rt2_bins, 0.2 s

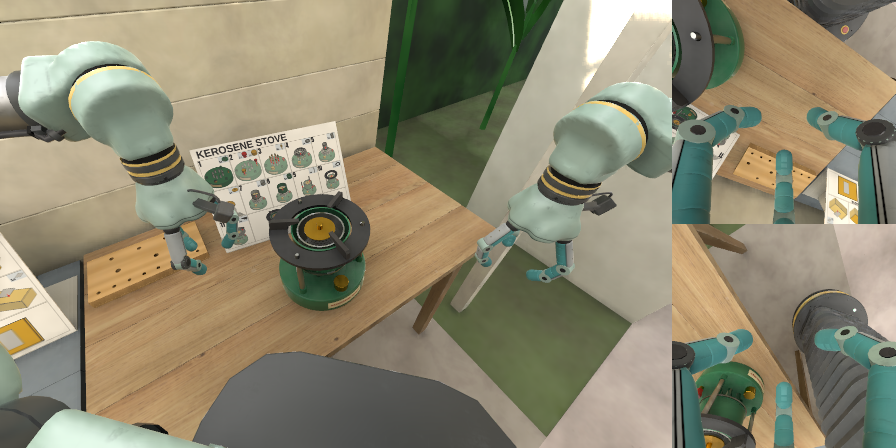R 440 -223 261, 0 0 -100, -98 19 0, 65, tips 0 -41 143, 35 20 142, -35 20 143. L 329 278 297, -2 -4 -100, -96 -27 3, 50, tips 0 33 147, 29 -16 147, -28 -16 147. Base. Camera 104 17 640, 68 14 -72, 20 -98 0

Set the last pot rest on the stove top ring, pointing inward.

0 128 128 128 128 128 128 138 128 128 128 128 128 128 128 128 128 127 128 126 128 128 128 166 128 128 128 128 128 128 128 128 128 128 128 128
